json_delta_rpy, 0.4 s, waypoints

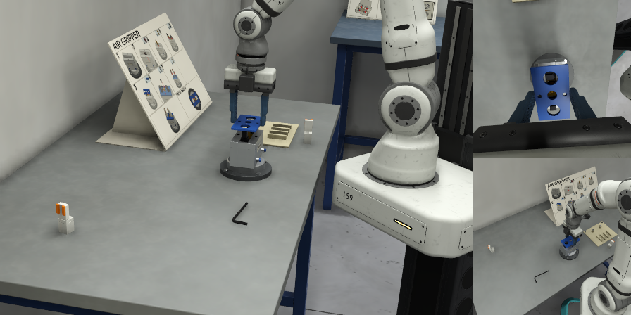R 248 -306 132, 0 0 -100, -65 76 0, 58. Base. Camera 1235 954 681, -56 -74 -37, -80 59 4

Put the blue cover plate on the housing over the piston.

{"arm": {"position": {"x": 0.5, "y": -0.4, "z": -10.1}, "grip": 0.42}}
